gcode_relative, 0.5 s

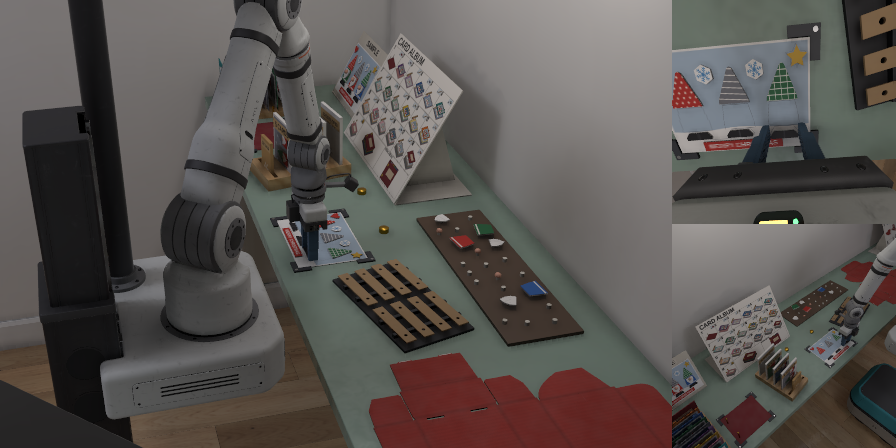R 315 310 21, 0 1 -100, 0 -100 -1, 39. Base. Camera -108 -1360 1035, 24 84 -48, 96 -28 0

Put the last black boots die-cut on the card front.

G91 G1 X0.0 Y0.0 Z-5.5 A0.0 B0.0 C0.0 S43.1
